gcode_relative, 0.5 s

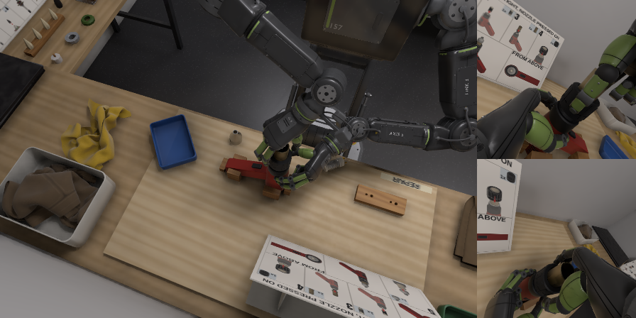R 489 -76 209, 0 0 -100, 70 -71 0, 67, tips 15 6 124, 24 88 125, 6 88 126, -10 41 65, -21 40 59. L 490 -68 130, 25 -91 -34, -96 -27 0, 52, tips 15 -16 125, 23 -82 126, 7 -84 125, -10 -43 56, -22 -42 51. Camera 857 -14 962, -38 -19 -91, -36 93 -4

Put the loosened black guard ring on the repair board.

T1 G91 G1 X-1.4 Y3.1 Z-0.1 A0.3 B-0.3 C-55.3 S66.2
T1 M100 (ring) 0.0 -1.0 0.6
T1 M100 (little) -0.1 -0.5 0.9
T2 G91 G1 X-0.1 Y0.4 Z0.0 A0.0 B0.0 C0.0 S37.6
